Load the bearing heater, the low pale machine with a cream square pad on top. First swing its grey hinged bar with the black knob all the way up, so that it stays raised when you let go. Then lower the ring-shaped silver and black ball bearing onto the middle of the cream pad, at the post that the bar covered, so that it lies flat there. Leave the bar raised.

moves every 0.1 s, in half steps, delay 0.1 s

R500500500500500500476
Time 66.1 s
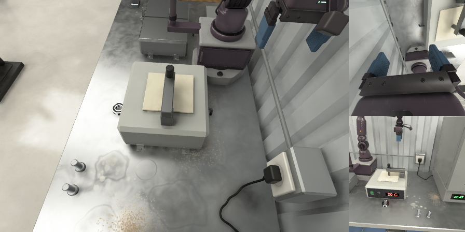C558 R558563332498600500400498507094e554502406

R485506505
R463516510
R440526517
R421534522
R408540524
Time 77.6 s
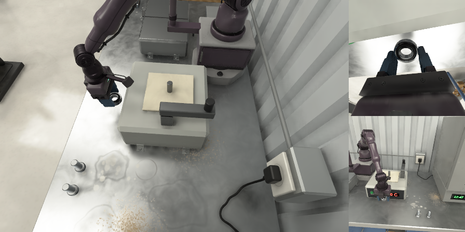C558 R448638351514599498493499400050e495545379

R498490499
hold
hold
R497476501
R497450501
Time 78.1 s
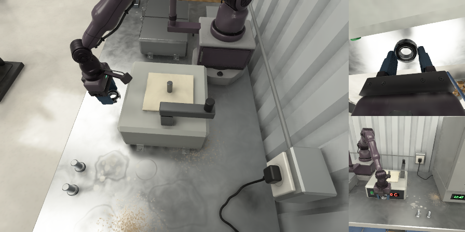C558 R448635351514599498493499400050e495543380

R507424500
R522412499e538444507
R542416497
R561428495
R579446497
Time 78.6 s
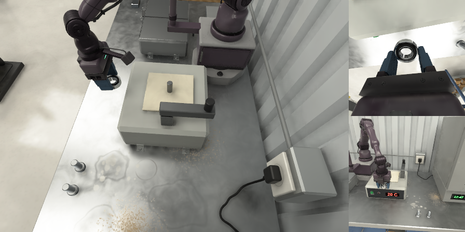C558 R454614350513599497493498400050e504530382

R589462496
R595476495
R597484494
R595490495
R588494495
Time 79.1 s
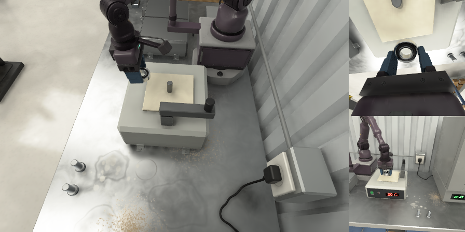C558 R479606349513599498493498400050e520515387

R575496497
R561498495
R546500498
R532500501
R516500500
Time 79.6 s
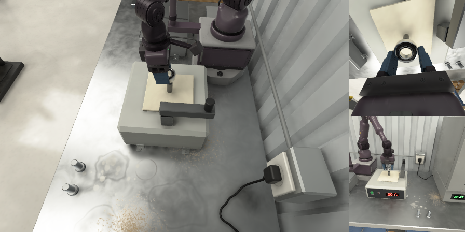C558 R497606348514599498493499400050e530509390

hold
hold
R500510500
R500522500
R502526501
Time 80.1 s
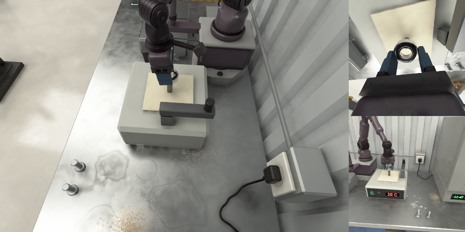C558 R498607348514599498493499400050e531509390

R500526500
R500528500
R500530500
R501532498
R501534498
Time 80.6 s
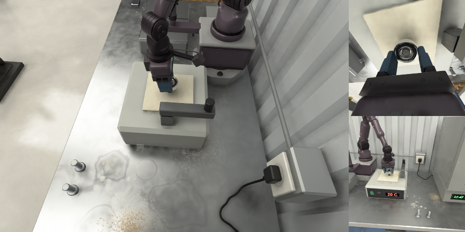C558 R498615348514599498493499400050e527512387

R500530500
R500522500
R502516501
R500510500
hold
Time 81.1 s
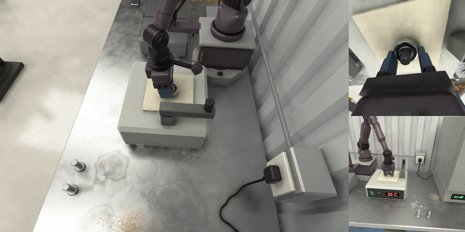C558 R498622348514599498493499400050e524515383

R500500500
hold
hold
hold
R499502502500500500519
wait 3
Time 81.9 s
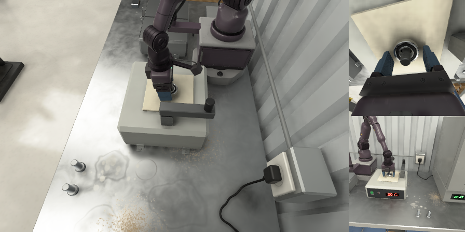C558 R498623348514599498493499400069e523515383

R500498500500500500524
R501482498
R501462498
R501438498
R500418500
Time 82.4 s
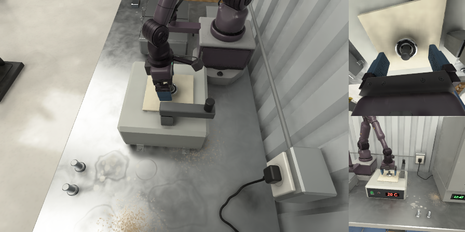C558 R498617348514599498493499400093e525513385

R498408499
R498412499
R500430500
R501450503
R499474502
